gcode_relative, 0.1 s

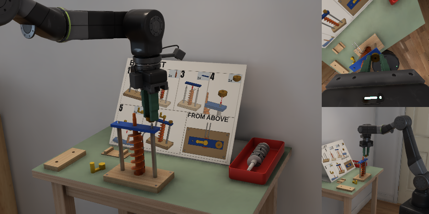R 618 -31 196, 1 0 -100, -29 -96 0, 25. Camera -67 -748 531, 68 67 -31, 69 -72 -5

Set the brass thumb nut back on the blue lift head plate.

G91 G1 X0.1 Y0.0 Z-2.0 A0.0 B0.0 C0.0 S0.5
